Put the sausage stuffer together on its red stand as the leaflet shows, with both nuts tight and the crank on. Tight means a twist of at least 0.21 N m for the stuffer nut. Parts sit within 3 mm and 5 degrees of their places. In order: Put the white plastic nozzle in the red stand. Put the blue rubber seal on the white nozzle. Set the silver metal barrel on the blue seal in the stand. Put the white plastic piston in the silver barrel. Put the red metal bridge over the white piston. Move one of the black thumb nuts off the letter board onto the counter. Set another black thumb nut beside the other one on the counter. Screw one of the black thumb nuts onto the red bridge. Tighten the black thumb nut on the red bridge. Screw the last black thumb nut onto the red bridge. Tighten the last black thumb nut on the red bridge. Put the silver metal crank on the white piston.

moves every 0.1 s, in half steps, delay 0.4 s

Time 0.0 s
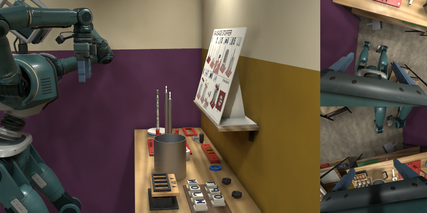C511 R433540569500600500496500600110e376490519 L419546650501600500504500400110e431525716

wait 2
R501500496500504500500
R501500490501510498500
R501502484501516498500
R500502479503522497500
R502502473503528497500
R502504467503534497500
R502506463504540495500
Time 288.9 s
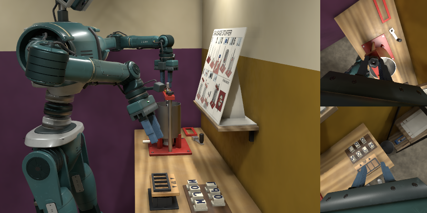C511 R497578505540591486466500406041e435516451 L509563673500600500576500435028e446509714

hold
L502500501500502500500
L502500501499522497500
L502500501499546497500
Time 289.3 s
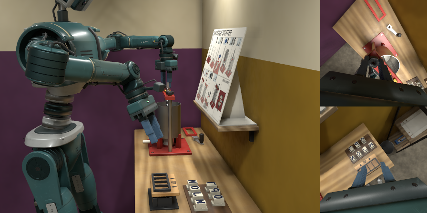C511 R497578505540591486466500406041e435516451 L509563673500600500566500424028e446509714

L502500501500558500500
L502500501500562500500
L502500501499562497500
L502500501501558498500
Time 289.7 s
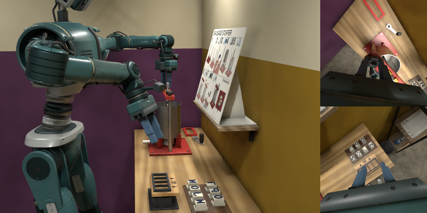C511 R497578505540591486466500406041e435516451 L509563674501600500560499420028e446509714

L502500501500538500500
hold
hold
L500500500500500500515
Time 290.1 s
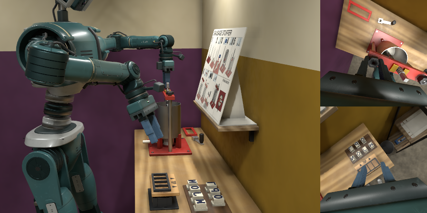C511 R497578505540591486466500406041e435516451 L509563674501600499513499401028e446509714

hold
hold
hold
hold
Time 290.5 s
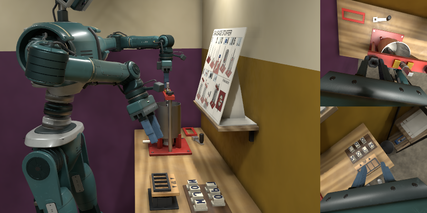C511 R497578505540591486466500406041e435516451 L509563674500600499502499400028e446509714

hold
hold
hold
hold
hold
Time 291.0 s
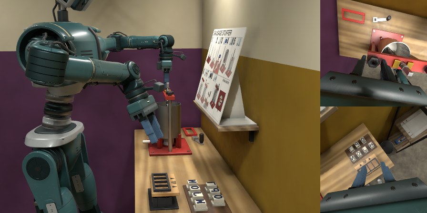C511 R497578505540591486466500406041e435516451 L509563674500600499502499400043e446509714

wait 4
L500500500500488500500
L500500500500464500500
L500500500500446500500
L500500500500440500500
L500500500500438500500
L500500500500438500500
L498500499499440502500
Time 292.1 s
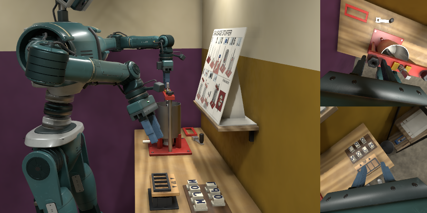C511 R497578505540591486466500406041e435516451 L509563674501600499519499402043e446510714

L498500499499440502500
L500500500500438500500
L500500500500440500500
L500500500500440500500
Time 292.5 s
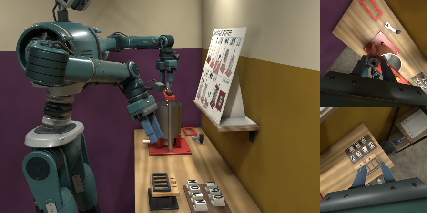C511 R497578505540591486466500406041e435516451 L509563673501600500562499421043e446510714

L500500500500440500500
L500500500500440500500
L500500500500440500500
L500500500500438500500
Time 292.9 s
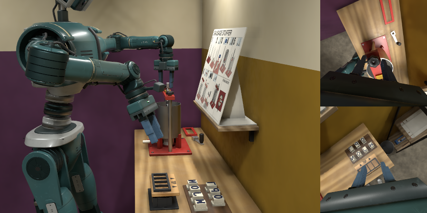C511 R497578505540591486466500406041e435516451 L509563673500600500590500457043e446510714

L500500500500438500500
L500500500500440500500
L500500500499440502500
L500500500499440502500
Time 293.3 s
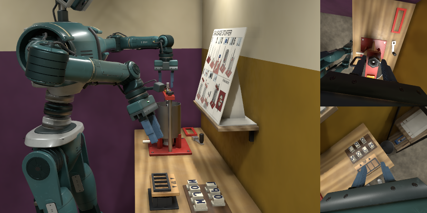C511 R497578505540591486466500406041e435516451 L509563673500600500600500502043e445510714

L501500498500440500500
L501500498502440501500
L500500500500438500500
L499500502500440500500
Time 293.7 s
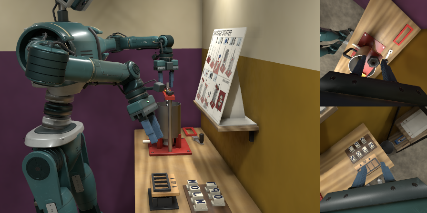C511 R497578505540591486466500406041e435516451 L509563673500600499588501547043e445511714

L499500502500440500500
L500500500500438500500
L500500500500440500500
L500500500500440500500
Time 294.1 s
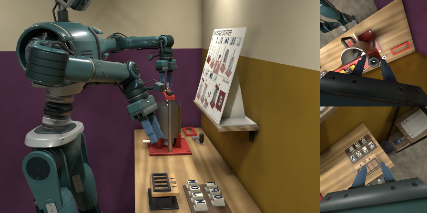C511 R497578505540591486466500406041e435516451 L509563673500600500553500585043e445511714

L500500500499450502500
L500500500499476502500
L500500500500494500500
hold
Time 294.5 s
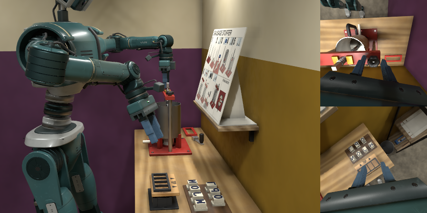C511 R497578505540591486466500406041e435516451 L510563673500600499509501600043e445511714

L501500498
hold
hold
hold
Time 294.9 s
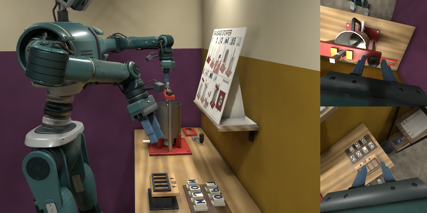C511 R497578505540591486466500406041e435516451 L510563673500600499498501600043e445511714

L500500500500500500497
hold
L500500500500500500497
hold
L500500500500500500497
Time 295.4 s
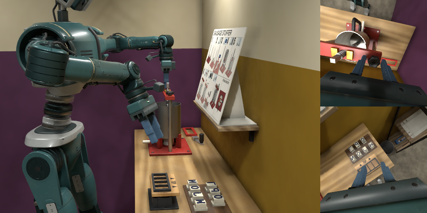C511 R497578505540591486466500406041e435516451 L510563673500600499498501600043e445511714

hold
L500500500500500500497
hold
L500500500500500500497
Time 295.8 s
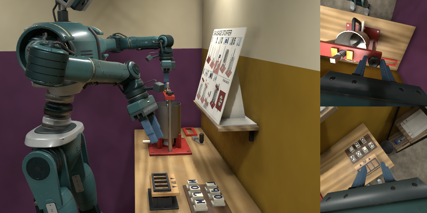C511 R497578505540591486466500406041e435516451 L510563673500600499498501600034e445511714

hold
L500500500500500500497
hold
L500500500500500500497
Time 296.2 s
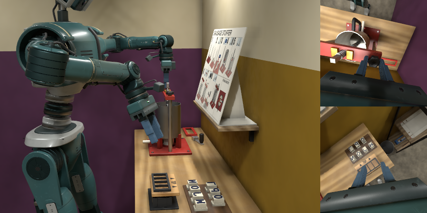C511 R497578505540591486466500406041e435516451 L510563673500600499498501600028e445511714

hold
L500500500500500500497
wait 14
L500500500500516500500
L501500498500546500500
L501500498500570500500
L500500500500578500500
L500500500500578500500
L500500500500580500500
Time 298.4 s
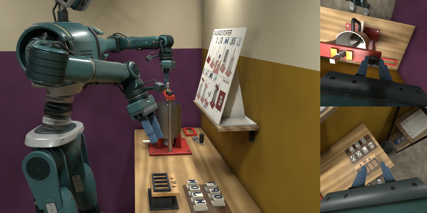C511 R497578505540591486466500406041e435516451 L510563673500600499503501600028e445511714

L500500500501580498500
L500500500499578497500
L500500500498578499500
L500500500500580500500
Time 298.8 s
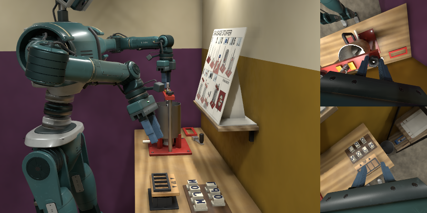C511 R497578505540591486466500406041e435516451 L510563673499600500561500579028e446511714

L500500500500578500500
L500500500500578500500
L500500500500578500500
L500500500500578500500
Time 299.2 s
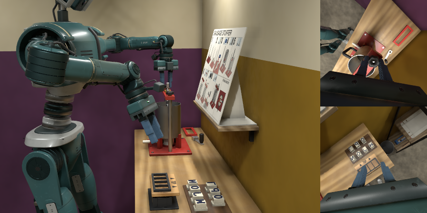C511 R497578505540591486466500406041e435516451 L509563673500600500593500537028e445511714

L500500500500580500500
L500500500500580500500
L500500500500578500500
L500500500499578497500
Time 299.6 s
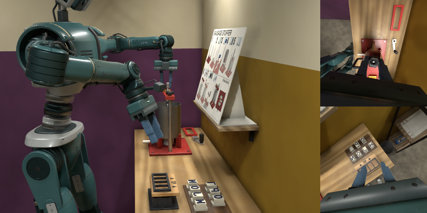C511 R497578505540591486466500406041e435516451 L509563673500600500598500479028e446512714

L500500500499578497500
L500500500500580500500
L500500500500580500500
L500500500500564500500
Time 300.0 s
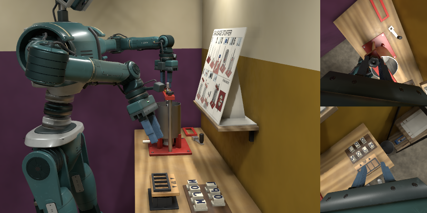C511 R497578505540591486466500406041e435516451 L509563673500600500569500427028e446512714

L500500500500532500500
hold
hold
L500500500500500500515
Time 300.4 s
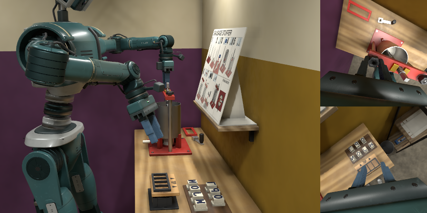C511 R497578505540591486466500406041e435516451 L509563674500600499516499401028e446512714

hold
hold
hold
hold
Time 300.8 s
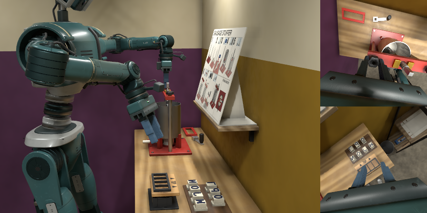C511 R497578505540591486466500406041e435516451 L509563674500600499502499400028e446512714

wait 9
L500500500500488500500
L500500500500464500500
L500500500500446500500
L500500500500440500500
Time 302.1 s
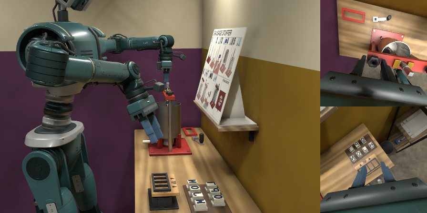C511 R497578505540591486466500406041e435516451 L509563674500600499502499400043e446512714

L500500500500440500500
L500500500500440500500
L500500500500438500500
L500500500499438502500
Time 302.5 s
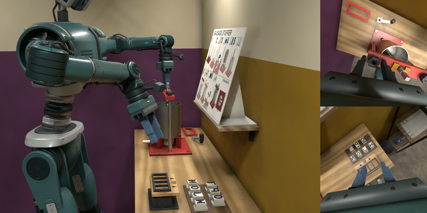C511 R497578505540591486466500406041e435516451 L509563674500600499525499403043e446512714

L500500500499440502500
L501500498500440500500
L501500498500438500500
L500500500500440500500
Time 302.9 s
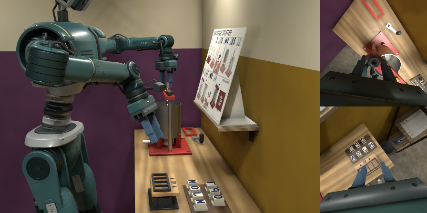C511 R497578505540591486466500406041e435516451 L509563673500600500570499429043e446512714

L500500500500440500500
L500500500500440500500
L500500500500440500500
L500500500500440500500
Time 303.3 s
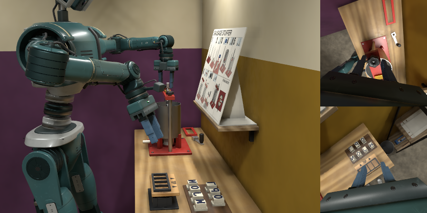C511 R497578505540591486466500406041e435516451 L509563673500600499595500468043e446513714

L500500500500438500500
L500500500500438500500
L500500500500438500500
L500500500500440500500
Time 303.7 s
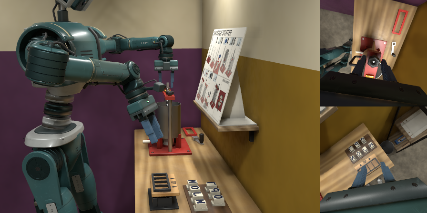C511 R497578505540591486466500406041e435516451 L509563673500600500599500513043e445513714

L500500500499440502500
L502500501499440502500
L502500501500440500500
L500500500500438500500
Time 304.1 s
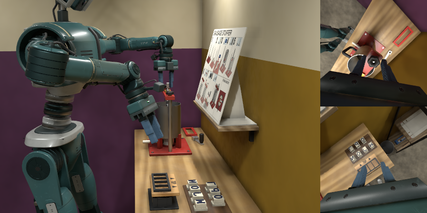C511 R497578505540591486466500406041e435516451 L509563673500600500582500557043e445513714

L500500500500438500500
L500500500500440500500
L500500500502440501500
L500500500502452501500
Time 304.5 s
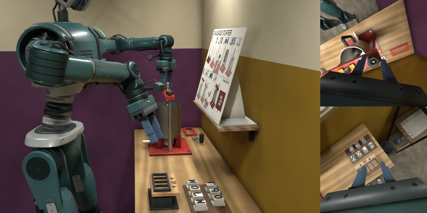C511 R497578505540591486466500406041e435516451 L510564673500600499548501588043e445513714

L500500500500474500500
hold
hold
hold
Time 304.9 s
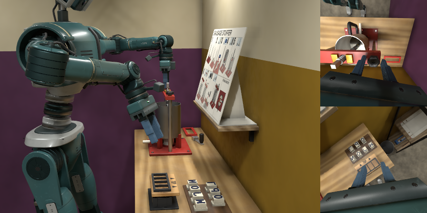C511 R497578505540591486466500406041e435516451 L510563673500600500510500600043e445513714

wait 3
L500500500500500500497
hold
L500500500500500500497
hold
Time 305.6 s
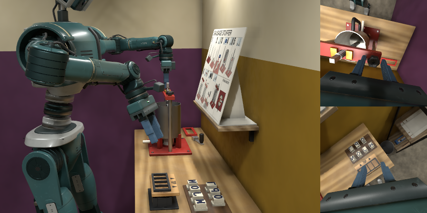C511 R497578505540591486466500406041e435516451 L510563673500600500498500600043e445513714

L500500500500500500497
hold
L500500500500500500497
hold
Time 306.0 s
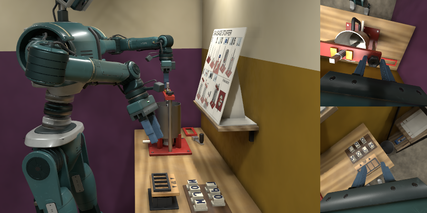C511 R497578505540591486466500406041e435516451 L510563673500600500498500600037e445513714

L500500500500500500497
hold
L500500500500500500497
hold
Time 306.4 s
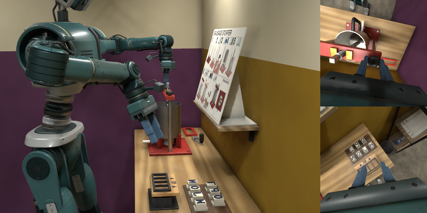C511 R497578505540591486466500406041e435516451 L510563673500600500498500600031e445513714

L500500500500500500497
hold
L500500500500500500497
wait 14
L500500500500516500500
L500500500500548500500
L500500500500570500500
L500500500500578500500
L500500500500578500500
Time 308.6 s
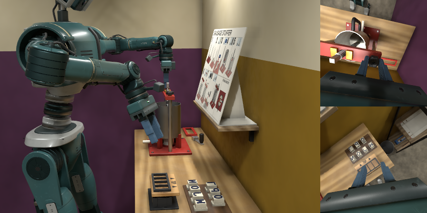C511 R497578505540591486466500406041e435516451 L510563673500600500499500600028e445513714

L500500500500578500500
L500500500500578500500
L500500500500580500500
L500500500498578499500
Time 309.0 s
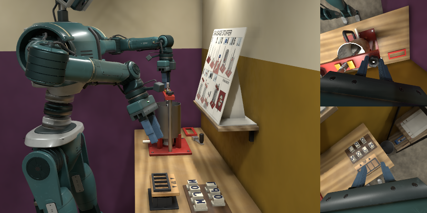C511 R497578505540591486466500406041e435516451 L510563673500600500549500587028e445513714

L500500500498578499500
L500500500500578500500
L500500500500578500500
L500500500501578498500
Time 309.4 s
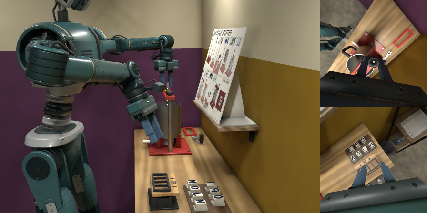C511 R497578505540591486466500406041e435516451 L509564673500600500590500544028e446514714

L500500500501580498500
L500500500500580500500
L500500500498578499500
L500500500498578499500
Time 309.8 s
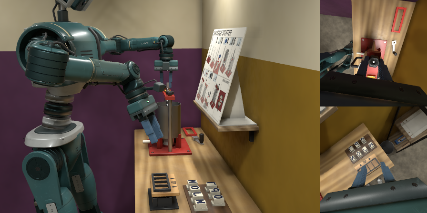C511 R497578505540591486466500406041e435516451 L509564673500600500598500479028e446514714

L500500500500578500500
L500500500500580500500
L500500500500578500500
L500500500500578500500
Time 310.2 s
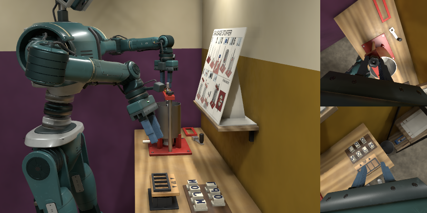C511 R497578505540591486466500406041e435516451 L509564673500600499569500427028e446514714

L500500500501564498500
L500500500500532500500
hold
hold
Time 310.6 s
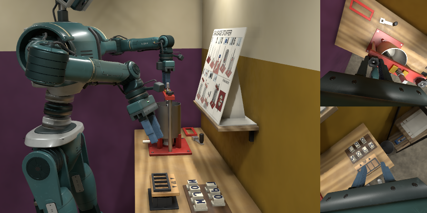C511 R497578505540591486466500406041e435516451 L509564674500600500516500401028e446514713

L500500500500500500515
hold
hold
hold
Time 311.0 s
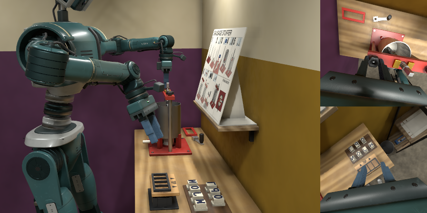C511 R497578505540591486466500406041e435516451 L509564674500600500502500400028e446514713

hold
hold
hold
hold
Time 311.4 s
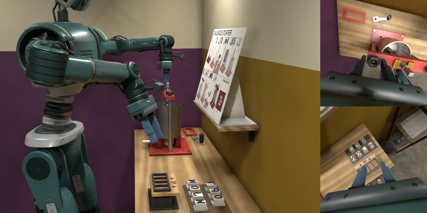C511 R497578505540591486466500406041e435516451 L509564674500600500502500400043e446514713

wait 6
L500500500500488500500
L500500500500464500500
L500500500500446500500
L500500500500440500500
L500500500500440500500
L500500500499438502500
L500500500499438502500
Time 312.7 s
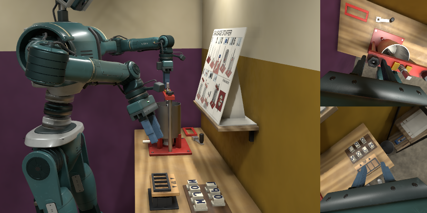C511 R497578505540591486466500406041e435516451 L509564674500600500525500403043e446514714

L500500500500440500500
L500500500500440500500
L500500500500440500500
L500500500500440500500
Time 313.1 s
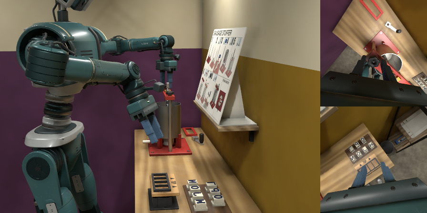C511 R497578505540591486466500406041e435516451 L509564673499600499566500425043e446514713

L500500500500438500500
L500500500500438500500
L500500500500440500500
L500500500500440500500
